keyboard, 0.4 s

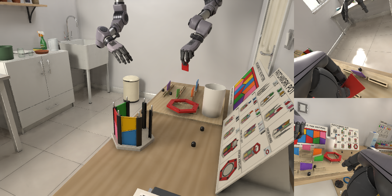R -119 243 1137, 46 89 -1, 44 -24 -87, 96, tips 15 -12 123, 26 105 124, 5 106 125, -16 106 122, -40 102 103. L 233 249 1124, 0 100 0, 85 0 53, 0, tips 15 -39 124, 21 -52 125, 5 -53 124, -12 -43 56, -28 -40 51. Base. Camera 426, 1 39 92, 100 -2 0

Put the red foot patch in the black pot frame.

L> a2 r8 s7 q16
